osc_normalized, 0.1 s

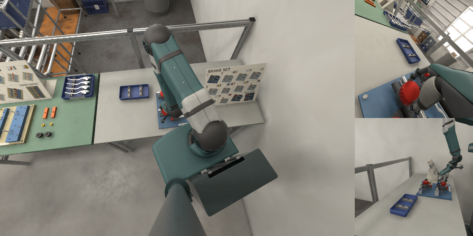R 388 50 124, 0 0 -100, 99 11 0, 24, tips -2 20 125, 33 74 125, 6 44 69. Base. Head -25 68. Camera -8 149 1002, 34 -16 -93, -42 -91 0

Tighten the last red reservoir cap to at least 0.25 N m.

[0.000, 0.000, 0.000, 0.000, 0.000, 0.000, 0.82, -0.027, -0.044, 0.000, 0.020, 0.042, 0.005, 0.000, 0.000, 0.000, 0.000, 0.000, 0.000, 0.000, 0.000]
